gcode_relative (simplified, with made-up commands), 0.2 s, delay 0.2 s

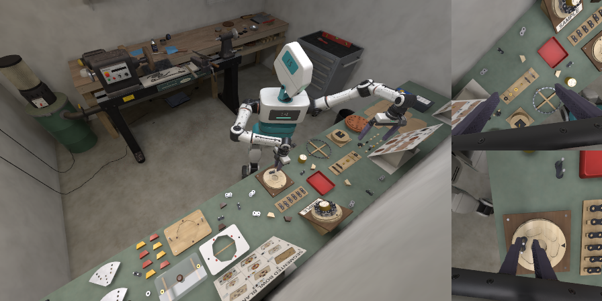R 425 -38 956, 0 0 -100, 93 38 0, 26. L 410 445 1262, 0 0 -100, 0 -100 0, 128. Base. Camera 1167 -365 2095, -61 -3 -79, -3 100 -1

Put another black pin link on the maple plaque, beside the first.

T1 G91 G1 X-2.9 Y34.2 Z-0.4 A-0.3 B0.1 C3.0 S25.6
